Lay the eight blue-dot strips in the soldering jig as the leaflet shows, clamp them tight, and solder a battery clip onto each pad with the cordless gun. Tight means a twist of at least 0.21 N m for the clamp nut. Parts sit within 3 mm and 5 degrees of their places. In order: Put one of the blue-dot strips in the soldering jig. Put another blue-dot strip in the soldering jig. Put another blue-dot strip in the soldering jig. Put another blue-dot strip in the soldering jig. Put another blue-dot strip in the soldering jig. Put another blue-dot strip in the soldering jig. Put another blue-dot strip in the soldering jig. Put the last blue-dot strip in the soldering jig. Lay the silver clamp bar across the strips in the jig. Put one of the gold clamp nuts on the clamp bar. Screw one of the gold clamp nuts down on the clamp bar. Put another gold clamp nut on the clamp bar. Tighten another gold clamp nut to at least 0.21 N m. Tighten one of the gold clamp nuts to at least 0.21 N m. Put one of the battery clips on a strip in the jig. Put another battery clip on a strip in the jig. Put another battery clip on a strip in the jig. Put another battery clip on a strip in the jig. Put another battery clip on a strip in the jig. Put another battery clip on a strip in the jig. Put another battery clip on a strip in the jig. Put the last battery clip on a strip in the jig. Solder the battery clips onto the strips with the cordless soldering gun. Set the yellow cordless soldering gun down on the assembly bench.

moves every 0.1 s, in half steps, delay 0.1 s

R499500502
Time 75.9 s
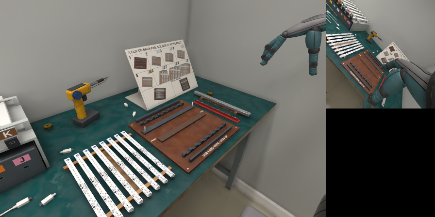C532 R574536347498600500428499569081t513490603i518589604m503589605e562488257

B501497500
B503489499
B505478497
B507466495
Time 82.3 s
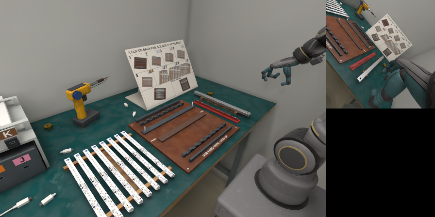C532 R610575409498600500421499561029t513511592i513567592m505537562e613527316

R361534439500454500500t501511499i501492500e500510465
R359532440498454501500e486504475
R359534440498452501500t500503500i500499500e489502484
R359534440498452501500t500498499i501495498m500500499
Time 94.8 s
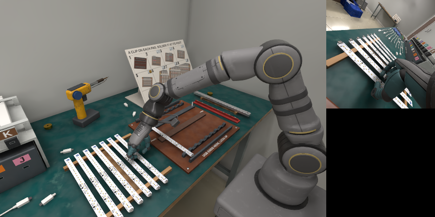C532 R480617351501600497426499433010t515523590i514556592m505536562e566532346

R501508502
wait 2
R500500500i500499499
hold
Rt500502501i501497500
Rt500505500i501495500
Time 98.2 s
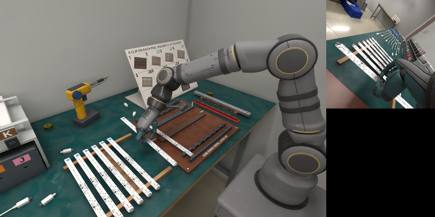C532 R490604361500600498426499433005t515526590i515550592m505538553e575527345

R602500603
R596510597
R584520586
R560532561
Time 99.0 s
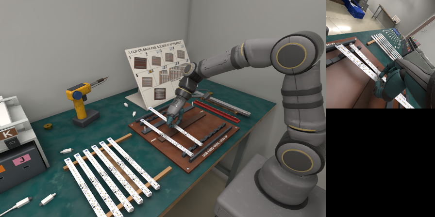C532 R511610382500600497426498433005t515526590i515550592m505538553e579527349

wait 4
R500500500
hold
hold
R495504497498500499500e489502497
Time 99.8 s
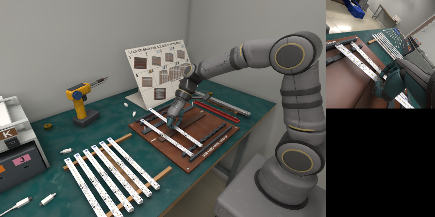C532 R511610382500600498426499433005t515526590i515550592m505538553e579527349

R492508494497500497500
R486514489491500492500
R483518486489500491500
R484524488489502491500
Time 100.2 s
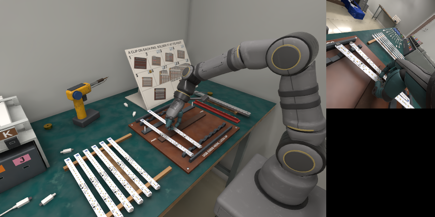C532 R510612380504600494426499433005t515526590i515550592m505538553e576528350

R489526491
R494524495
R498518499
hold
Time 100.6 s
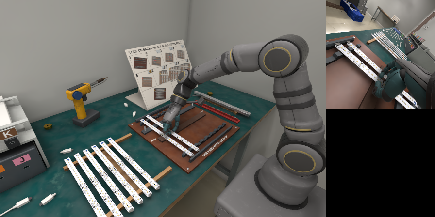C532 R508616379506599491425499433005t515526591i515550592m505538553e573530351

R500506500
hold
hold
Rt500503499i500498499
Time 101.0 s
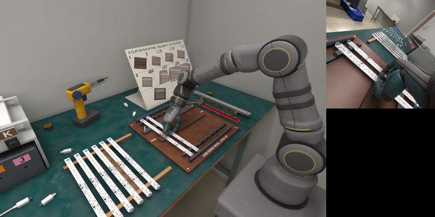C532 R508616379506599491425499433006t515525591i515550591m505538553e573530352

R500502500t500501500i500499500
Rt500499500i500501500
Rt500498500i500502500
Rt500497500i500503500
Rt500497500i500504500
Rt500497500
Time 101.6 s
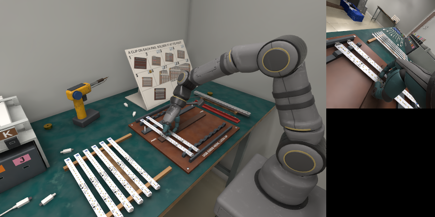C532 R508617379506599491425499433008t515523590i515551591m505538553e573530352

Rt500497500
R500490500t500497501
R500472500
R489454491t500500501i499502500
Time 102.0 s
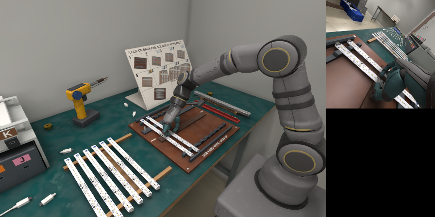C532 R508616379506599491425499433013t515520590i515554591m505538553e574530351

R473442473501498502500t500503500m500499504
R447446449503498503500m500500505
R426464428m500501506
R412480415506500505500m500500505
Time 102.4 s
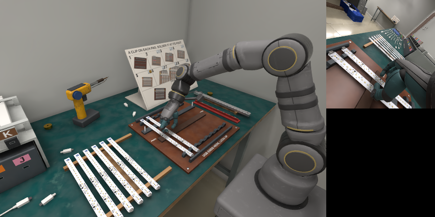C532 R504608375505600492426499433011t514522591i514555591m505537556e575528348

R408494406506500505500t500501500m500500504
R406500401506500507500m500499503
R405500399
R408502402504498507500
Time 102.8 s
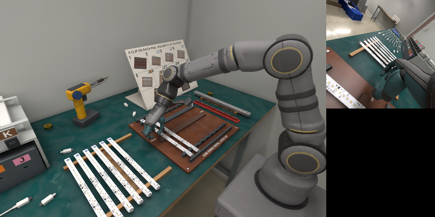C532 R489607360503600495426499433010t515523591i514555591m505537561e571529345

R415506411504498505500m500500501
R433514428504500505500
R457522452
R478524475
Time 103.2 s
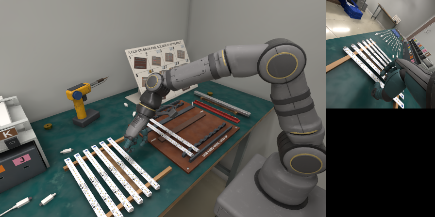C532 R476608347501600497426499432010t515523591i514556591m505537562e565532343

R491518490501500502500
hold
hold
hold
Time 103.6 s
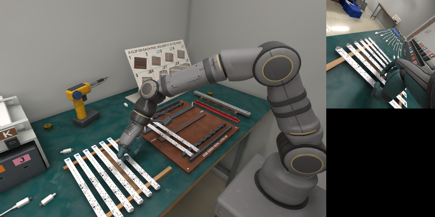C532 R474611345501600498426499432010t515523591i514556591m505537562e564532343

hold
R501508502
R501516504
R501528504
R501532504
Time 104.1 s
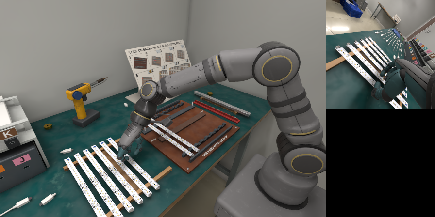C532 R474613345501600498426499432010t515523591i514556591m505537562e563533344

R502530501
R501526502
hold
hold
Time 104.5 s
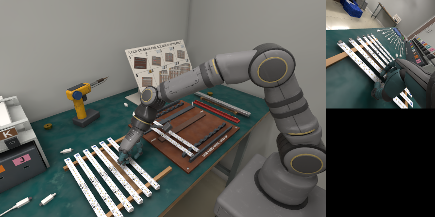C532 R474617345500600498426499432010t515523591i514556591m505537562e562534345

hold
hold
Rt500505500i500496501
hold
Ri500495501
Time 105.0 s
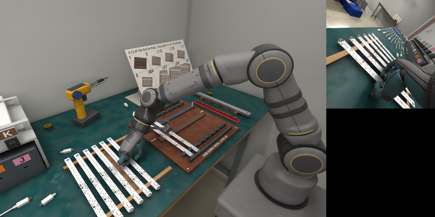C532 R474618345500600498426499432008t515525591i515554592m505537562e562534345

Ri501495500
Rt500498499i500498499
Rt500500498i501497497m500500499
Rt500502498m500500497
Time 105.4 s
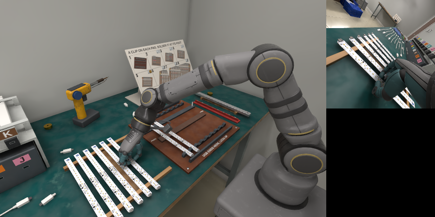C532 R474618345500600498426499432005t514526590i515551592m505537562e562534345

Rt501504498i501497498
Ri501496499m500500497
Ri500496499m500500497
hold
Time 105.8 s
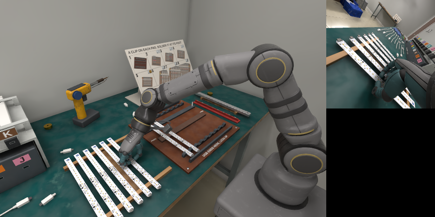C532 R474618345500600498426499432005t515526590i516550591m506537558e562534345

Rt500505499m500500497
hold
hold
Rm500500498
hold
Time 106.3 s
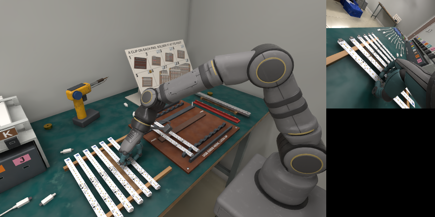C532 R474618345500600498426499432005t515526591i515551592m506537554e562534345

hold
Rt501504498m500501498
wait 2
R501486502
R503466503
R509438510
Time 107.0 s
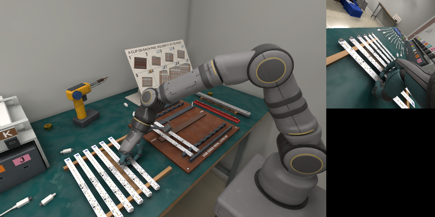C532 R474616345500600498426499432005t515526590i515550592m506538553e562533344

R521420521
R547426546
R574446574
R595472595
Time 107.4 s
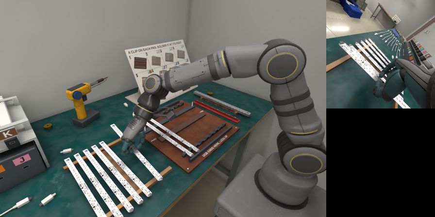C532 R480606351500600498426499432005t515526590i515550592m506538553e569530343

R606488604
R609496607
R612500609
R612500609
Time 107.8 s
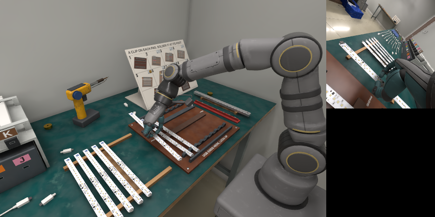C532 R496604366500600498426498432005t515526590i515550592m506538553e577527345

R610502609
R604508603
R591518590
R565530564
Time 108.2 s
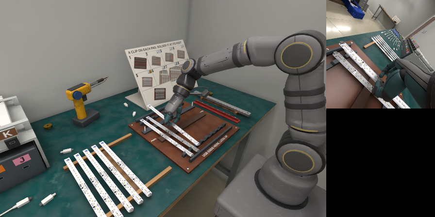C532 R512605382500600498426498432005t515526590i515550592m506538553e580526348

R539538539e488508516
R516532518
hold
hold
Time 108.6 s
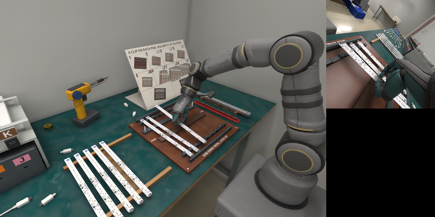C532 R516610387500600498426499432005t515526590i515550592m506538553e579527350

hold
hold
R498504499498498499500
R494508495497496497500
R488514493492492494500
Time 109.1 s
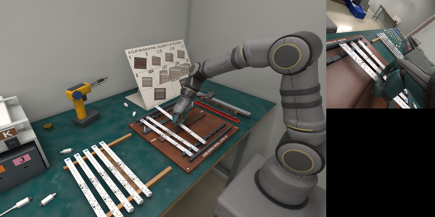C532 R516611387501600497427499432005t515526590i515550592m506538553e578528350

R485518492491490490500t500505498i501495498
R487522491491492492500
R490524495
R494522495
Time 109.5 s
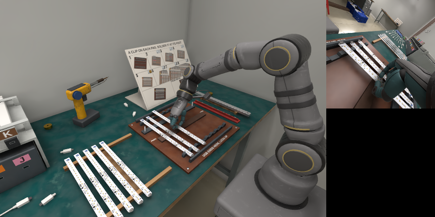C532 R515614385505600493430499429005t515526590i515550592m506538553e575530352

R498518499
hold
hold
hold
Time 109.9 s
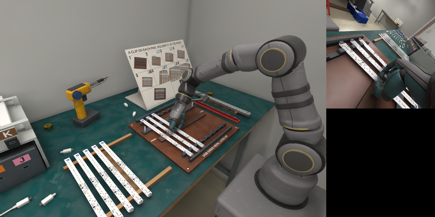C532 R514616385505600493430499429005t515526591i515550592m506538553e574531354

hold
Rt500504498i501496498
Rt500501500i500499500
Rt500499500i500501500
Rt500498500i500502500
Rt500497500i500503500
Ri499505500m500499503
Rt499499500m500500505
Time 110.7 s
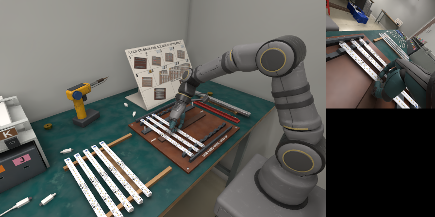C532 R514616385505600493430499429008t515524591i515552592m506538553e574531354

Ri499502500m500500506
R501496502m500500505
R500480500m500500504
R497460497m500499503
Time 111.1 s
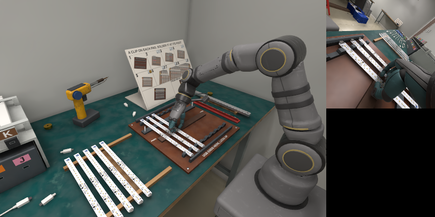C532 R514616385505600493430499429010t515524591i514555592m506537559e574530353

R479444477
R455442455m500500502
R429458429501502502500
R411476412503504503500
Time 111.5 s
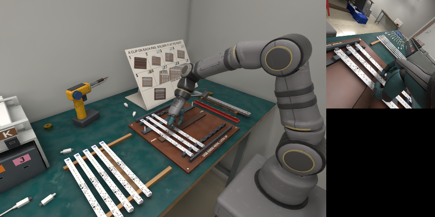C532 R510609381505600493430499429010t514523591i514555592m506537562e575529350

R401490400
R398496397503504503500
R398498395504504505500
R398500397504504505500
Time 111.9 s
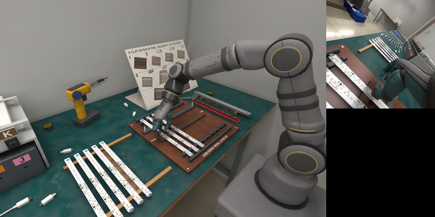C532 R495607366504600494429499430010t514523591i514555592m506537562e572529346

R398500395504504505500
R398500397504504505500
R404502401
R414508413504502505500
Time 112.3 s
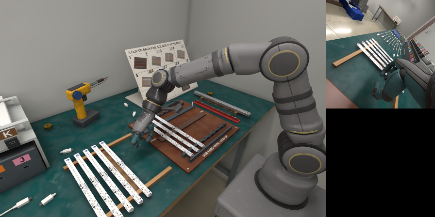C532 R480607351502600497427499431010t514523591i514555592m506537562e566531344

R438518437
R461526461501502504500
R482524482
hold
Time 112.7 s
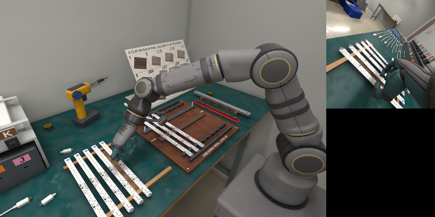C532 R470609341501600498427499432010t514523591i514555592m506537562e561534342

hold
hold
hold
hold
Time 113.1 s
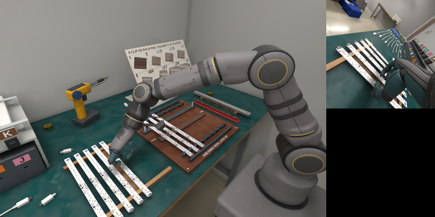C532 R469611340500600498426499432010t514523591i514555592m506537562e561534342

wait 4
R501506502
R501516502
R501528502
R501534502
R499532502
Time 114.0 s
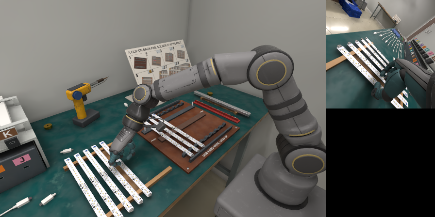C532 R469613340500600498426499432010t514523591i514555592m506537562e560535343

R499526502e489508497
R500516500
hold
hold
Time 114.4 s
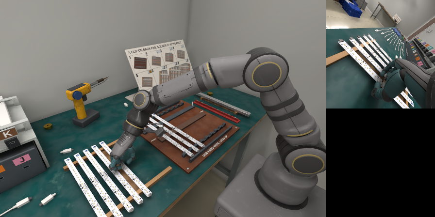C532 R469618340500600498426499432010t514523591i514555592m506537562e558536343

R501500502
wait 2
Rt500505500i501495500
hold
Ri501495500
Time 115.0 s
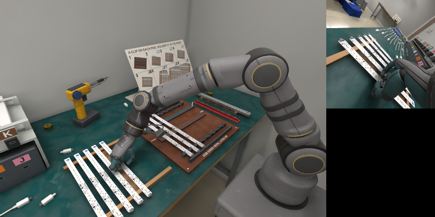C532 R469618340500600498426499432005t514527591i515552592m506537562e558536343

Ri500495500
Rt500499499i500498499
Rt500501498i500496497m500500497
hold
Rt501505498i501496498
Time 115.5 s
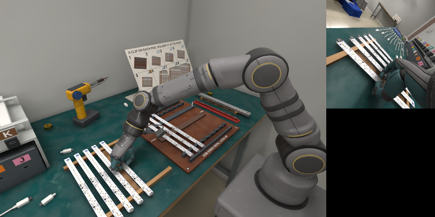C532 R469618340500600498426499432005t514525590i515550591m506537560e558536343

R501490502t501506498i501496499m500500497
R501474502
R506450507m500500497
R517422516m500500497
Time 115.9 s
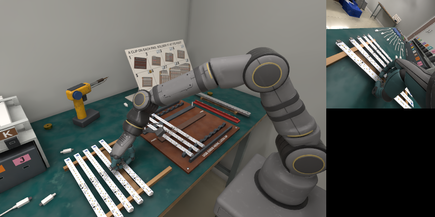C532 R469615340500600498426499432005t515526590i516550592m506537557e559535342

R541418538
R569434565
R593462589i500495497m500500498
R606482604
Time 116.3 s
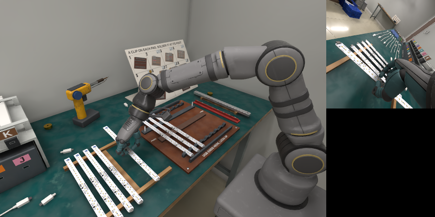C532 R477604348500600498426498432005t515526590i515550592m506537555e567530342

R612492611
R613498613
R615500614
R615500614
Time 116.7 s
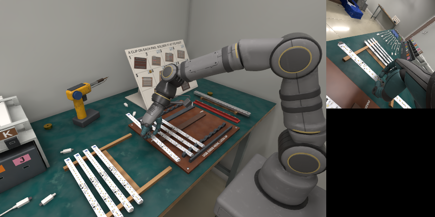C532 R494604365500600498426498432005t515526591i515550592m506537554e576527344

R615500614
R615502614
R612506609
R605514602
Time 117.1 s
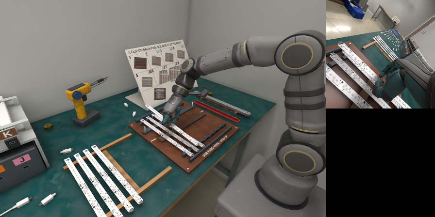C532 R511604382499600498426498432005t515526591i515550592m506537554e580526347

R585524583
R556536556
R529536529
R512526513
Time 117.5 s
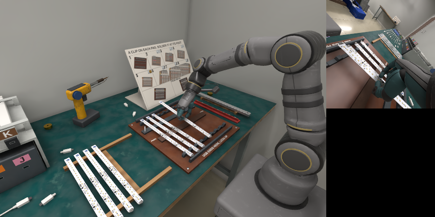C532 R522608392500600498427498432005t515526591i515550592m506537554e580528351

R504514505
hold
hold
R500500500
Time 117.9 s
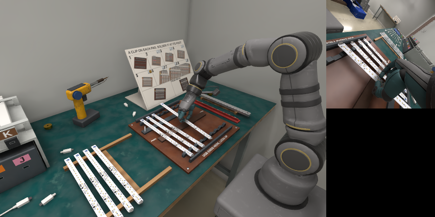C532 R523610393500600498426498432005t515526591i515550592m506537554e580528352

hold
R498500499499500498500
R494504495497498497500
R489510493494496493500
R486516488489494493500
R486522488489496491500
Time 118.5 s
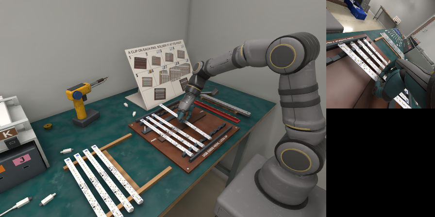C532 R522611392503600495427499431005t515526591i515550592m506537554e578529353

R488524489492496494500
R491524492494498495500
R497520497e485508505
R498516499
